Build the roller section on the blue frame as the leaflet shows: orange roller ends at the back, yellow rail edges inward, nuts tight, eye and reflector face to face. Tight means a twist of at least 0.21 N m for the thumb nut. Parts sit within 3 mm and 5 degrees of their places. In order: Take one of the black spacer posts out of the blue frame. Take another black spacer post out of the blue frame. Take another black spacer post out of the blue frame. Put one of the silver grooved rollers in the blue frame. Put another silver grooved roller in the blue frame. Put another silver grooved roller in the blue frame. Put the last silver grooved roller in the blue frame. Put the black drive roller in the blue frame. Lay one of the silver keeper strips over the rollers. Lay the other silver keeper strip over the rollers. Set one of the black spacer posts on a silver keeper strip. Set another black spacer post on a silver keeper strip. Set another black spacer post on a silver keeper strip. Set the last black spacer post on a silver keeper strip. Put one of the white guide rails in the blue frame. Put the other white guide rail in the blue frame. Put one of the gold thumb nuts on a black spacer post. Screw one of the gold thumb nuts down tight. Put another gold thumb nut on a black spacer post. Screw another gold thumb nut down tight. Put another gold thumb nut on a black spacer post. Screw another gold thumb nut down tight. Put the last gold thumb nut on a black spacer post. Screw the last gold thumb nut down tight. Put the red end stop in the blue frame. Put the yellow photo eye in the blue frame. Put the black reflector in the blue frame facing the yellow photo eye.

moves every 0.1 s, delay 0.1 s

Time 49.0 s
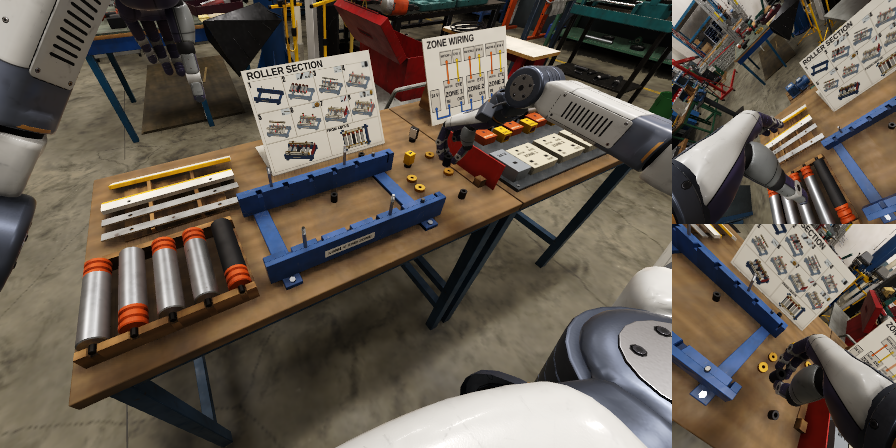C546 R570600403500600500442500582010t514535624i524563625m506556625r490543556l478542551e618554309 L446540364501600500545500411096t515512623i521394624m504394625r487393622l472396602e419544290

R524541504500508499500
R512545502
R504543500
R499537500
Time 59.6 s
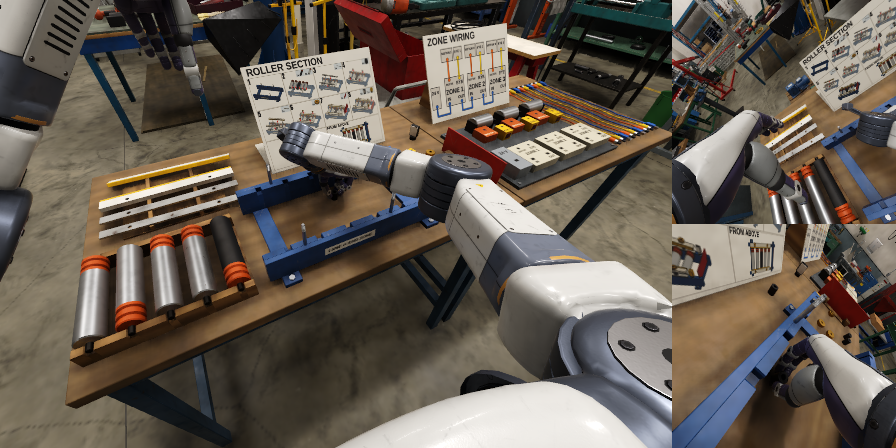C546 R498630406500600500578500562013t515532624i523559625m506560625r490540561l479540555e548576343 L446538364501600500545500411096t515512623i521394624m504394625r487393622l472396602e420542290

R500486499t500509497r500501497l500501498
R500476499
R500469500t500510497m500495498r500501498l500501499
R501459501l500501499e504479505
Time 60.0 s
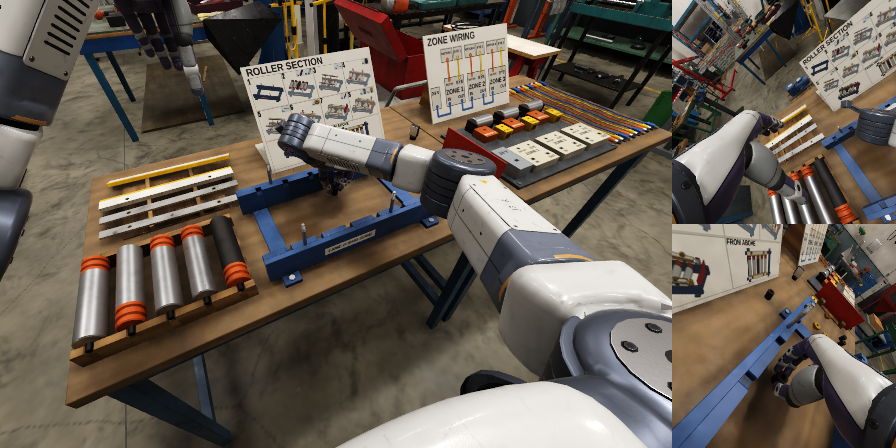C547 R498623405500600500578500562012t515532624i524558626m506560625r490541557l479540552e548574343 L446538364501600500545500411096t515512623i521394624m504394625r487393622l472396602e420542290

R502455500r500501499
R501449499
R502447498500499500500t501510497r500501499
R511452497500494500500m500494497
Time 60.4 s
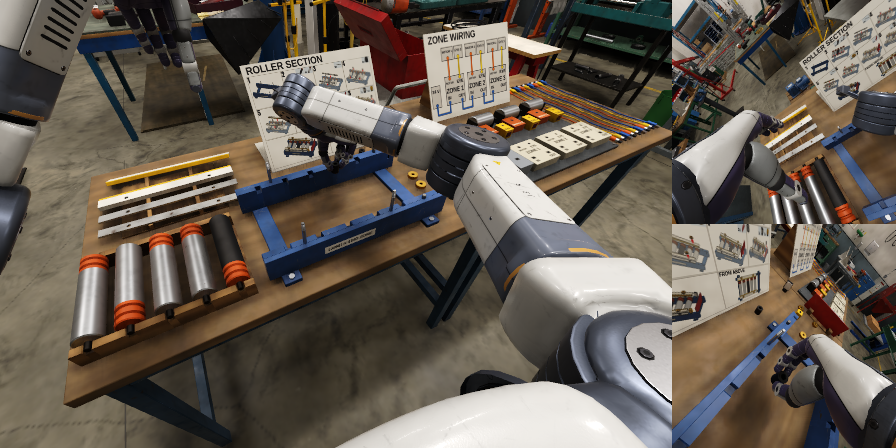C547 R499604405500600500578500563012t515532624i524558626m506560625r490542556l478541551e550565345 L446537364501600500545500411096t515512623i521394624m504394625r487393622l472396602e420541290

R523463498500488500500t501511497i498495498r499501499
R534479499500484500500e546489495
R539492501500482500500
R541500502499481500500
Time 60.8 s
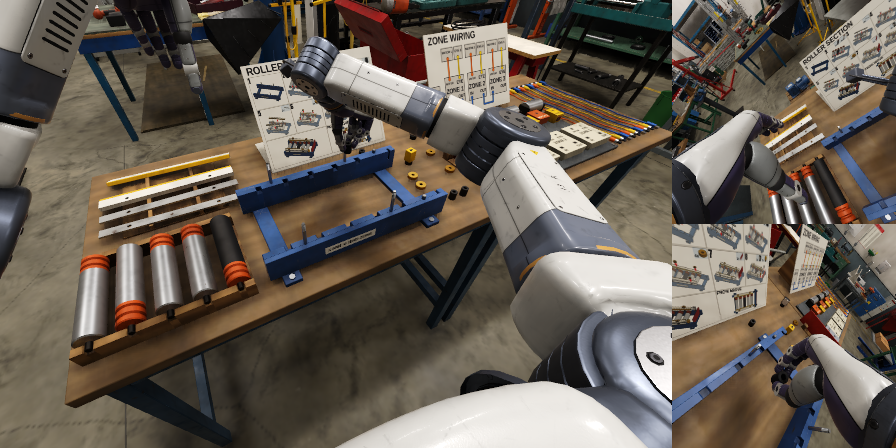C546 R507592405500600500569500572012t515532624i524558625m506560625r490543556l478541551e561559345 L446538364501600500545500411096t515512623i521394624m504394625r487393622l472396602e420542290

R541502502500480500500
R540501501500480500500
R540501500500481500500
R540500500500481500500
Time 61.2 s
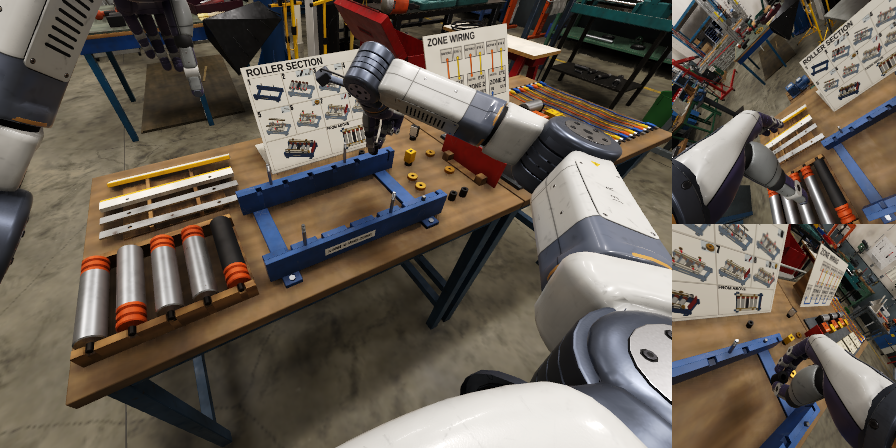C547 R523593405500600500547500588012t515532624i523558625m506560625r489543556l478541551e581559339 L446539364501600500545500411096t515512623i521394624m504394625r487393622l472396602e420542290

R540501500500481500500
R539502499500481500500
R539503498500481500500
R538504498500481501500
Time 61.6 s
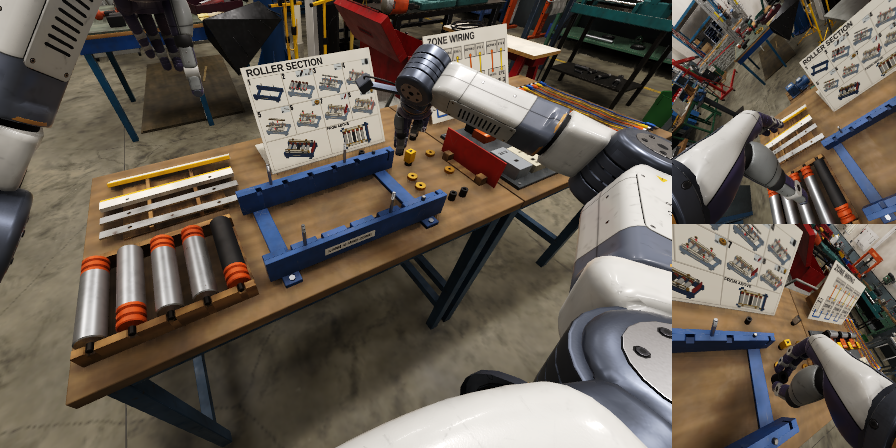C546 R540593405501600500519500598012t515532624i523558625m506560625r489543556l478541551e598559329 L446538364501600500545500411096t515512623i521394624m504394625r487393622l472396602e420542290

R537506497500480501500
R536508496500480500500
R535507496500481500500
R534506495500481500500
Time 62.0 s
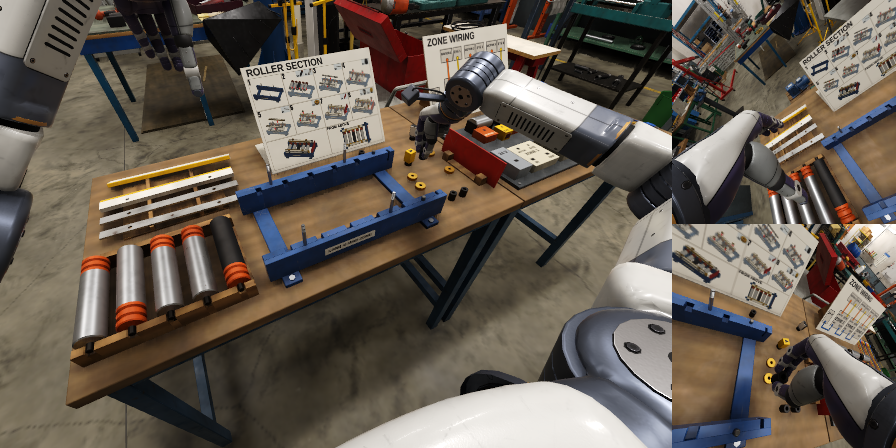C546 R555596404500600500492500600012t515532624i523558625m506560625r489543556l478541551e610557318 L446538364501600500545500411096t515512623i521394624m504394625r487393622l472396602e420542290

R535506494500481500500t499511497m500495498
R535509495500481500500
R534515496500481501500
R526529498500485501500
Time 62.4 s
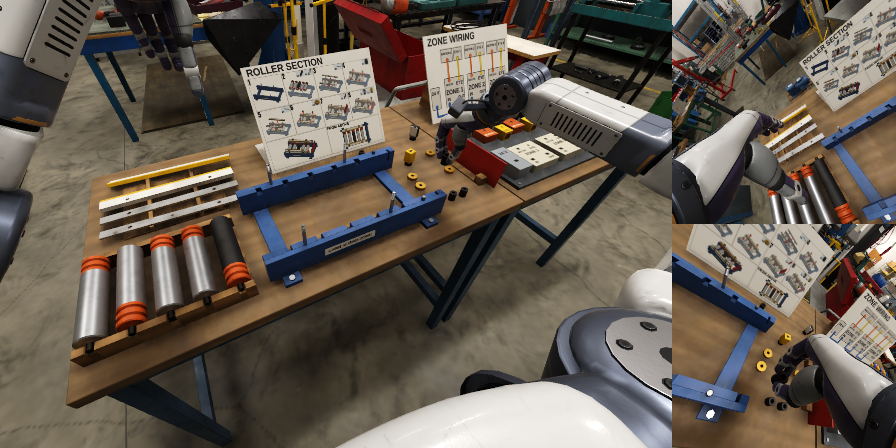C546 R569599402500600500466500594012t514532624i523558625m506560625r489543556l478541551e618555309 L446538364501600500545500411096t515512623i521394624m504394625r487393622l472396602e420542290

R517542499500490500500
R507547499
R502544500
R500537500
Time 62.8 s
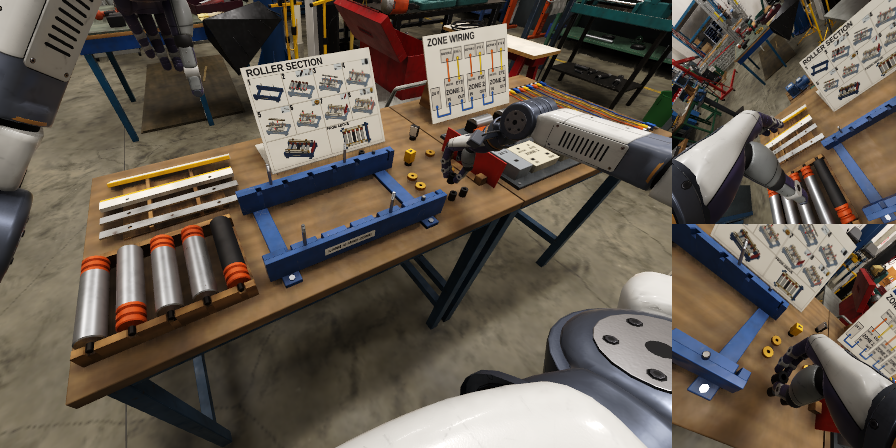C547 R575615401500600500455500589012t514532624i523558625m506560625r489543556l478541551e620555306 L446538364501600500545500411096t515512623i521394624m504394625r487393622l472396602e420542290

R501530499
R501522499
R501515500
R500508500
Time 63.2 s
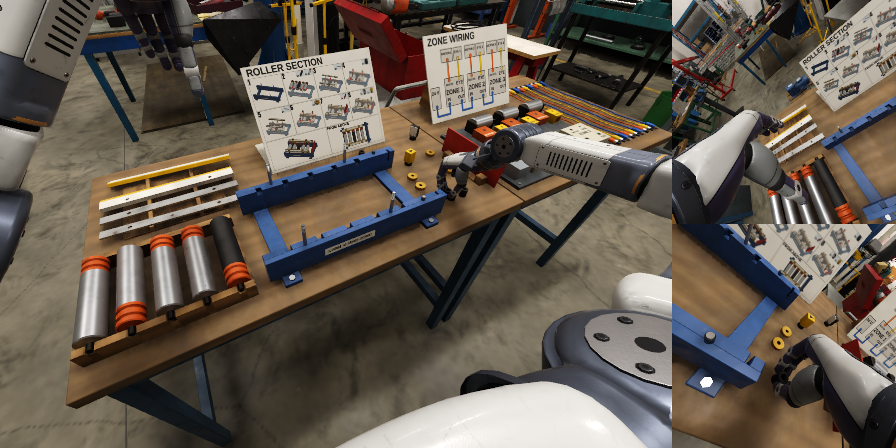C546 R575626401500600500455500589012t514532624i523558625m506560625r489543556l478541551e619557307 L446538364501600500545500411096t515512623i521394624m504394625r487393622l472396602e420542290

hold
hold
Rt502511497m500494498
hold
R500501500
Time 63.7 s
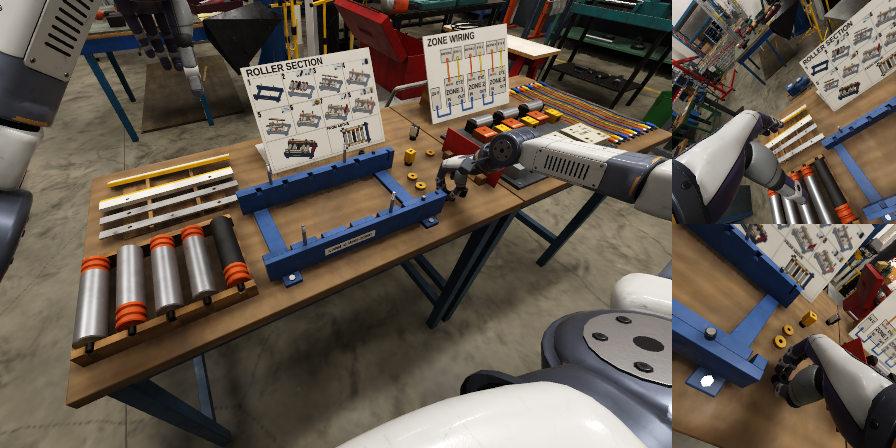C546 R575627401500600500455500589012t514532624i523558625m506560625r489543556l478541551e619557308 L446538364501600500545500411096t515512623i521394624m504394625r487393622l472396602e420542290

R499504499
R498508499
R497509499
R498507500
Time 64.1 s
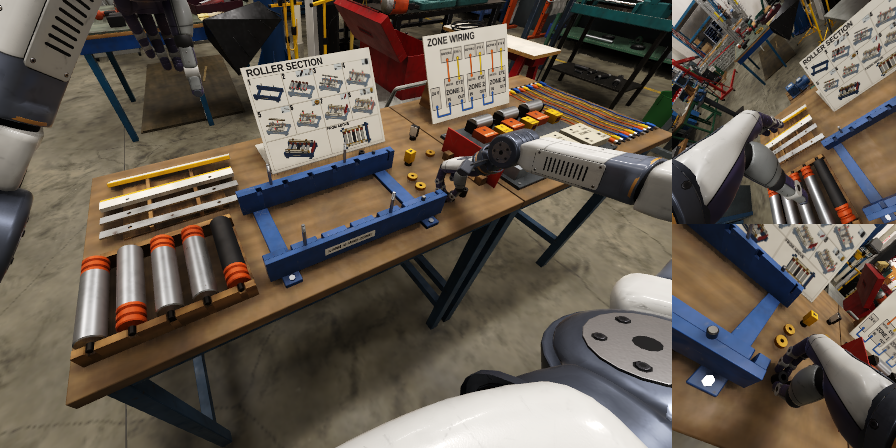C546 R575628401500600500455500589012t515532624i523558625m506560625r489543556l478541551e618557308 L446538364501600500545500411096t515512623i521394624m504394625r487393622l472396602e420542290

hold
R500501500
hold
hold
Rt500506499i500498500m500497499
